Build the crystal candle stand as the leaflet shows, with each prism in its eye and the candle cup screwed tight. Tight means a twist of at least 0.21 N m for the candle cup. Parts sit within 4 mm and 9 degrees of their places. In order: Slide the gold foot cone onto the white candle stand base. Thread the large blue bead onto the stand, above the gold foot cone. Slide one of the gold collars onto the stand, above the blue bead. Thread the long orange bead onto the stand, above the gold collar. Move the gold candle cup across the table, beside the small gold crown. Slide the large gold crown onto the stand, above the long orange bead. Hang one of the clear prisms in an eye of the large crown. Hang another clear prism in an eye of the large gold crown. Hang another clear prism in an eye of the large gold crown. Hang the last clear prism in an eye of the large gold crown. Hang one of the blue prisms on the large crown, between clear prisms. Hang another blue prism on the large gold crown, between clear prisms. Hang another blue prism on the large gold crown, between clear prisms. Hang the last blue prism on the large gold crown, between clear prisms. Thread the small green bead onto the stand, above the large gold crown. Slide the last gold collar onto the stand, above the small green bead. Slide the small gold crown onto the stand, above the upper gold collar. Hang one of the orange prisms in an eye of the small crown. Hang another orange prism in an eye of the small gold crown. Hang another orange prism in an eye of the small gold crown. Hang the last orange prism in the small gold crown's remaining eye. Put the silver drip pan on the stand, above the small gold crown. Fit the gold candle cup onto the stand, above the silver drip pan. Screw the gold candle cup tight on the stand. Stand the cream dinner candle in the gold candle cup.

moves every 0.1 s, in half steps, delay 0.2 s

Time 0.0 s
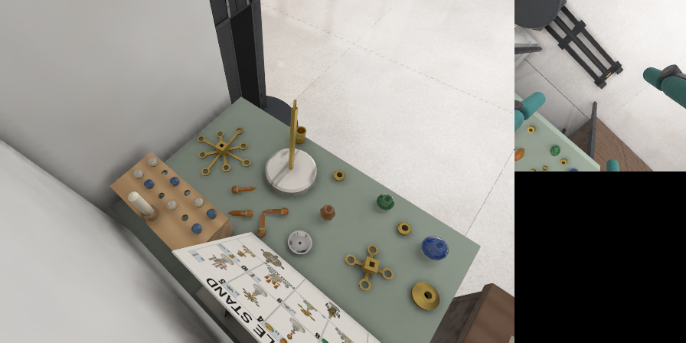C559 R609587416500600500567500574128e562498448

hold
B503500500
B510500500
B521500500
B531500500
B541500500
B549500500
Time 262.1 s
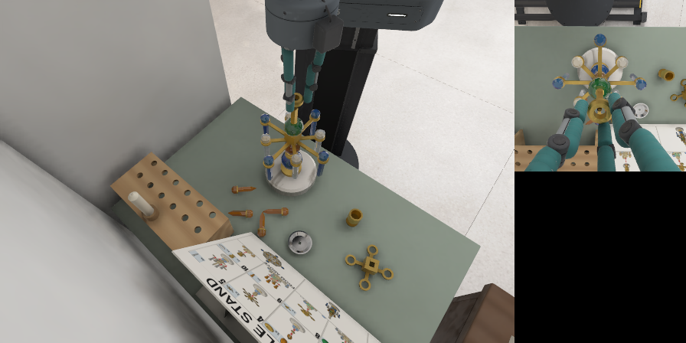C559 R512602350500600500600500502031e548492379

R500512500
R499510498
R500510500
R500510500
R500510500
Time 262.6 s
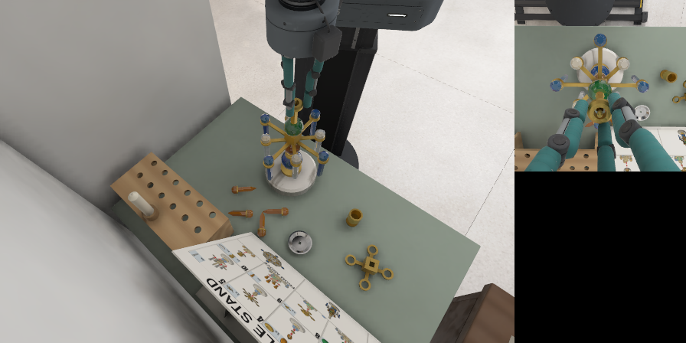C559 R512605350500600500600500502031e547493378

R500510500
hold
hold
hold
R500506500
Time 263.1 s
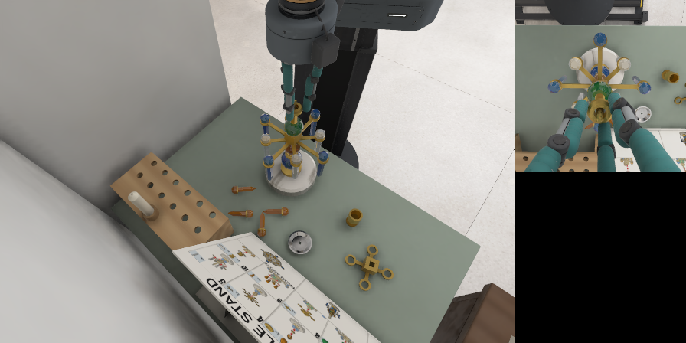C559 R512607350500600500600500502031e546493377

R500514500
R501518502
R499520503
R500520500
R500520500
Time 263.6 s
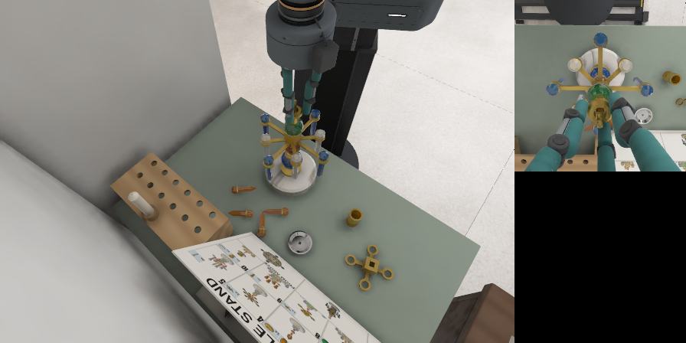C559 R512611351500600500600500502031e544495376

R500518500
R500516500
hold
R500502500
hold
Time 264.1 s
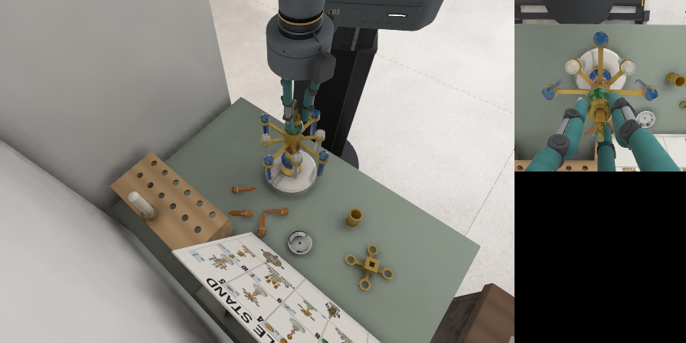C559 R512615351500600500600500502031e542496374

hold
R500500500500500500531
hold
hold
hold
hold
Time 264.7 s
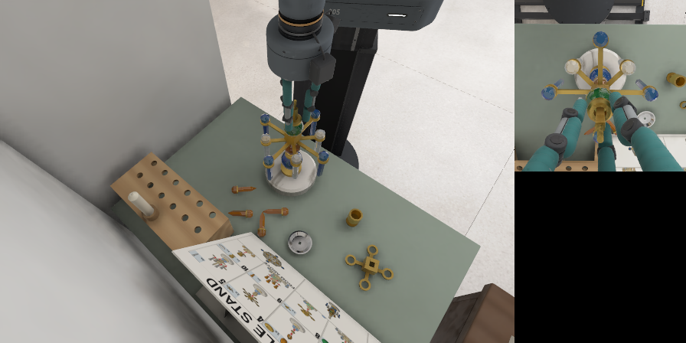C559 R512615351500600500600500502041e542496374

hold
hold
hold
R500496500
R500486500
R500470500
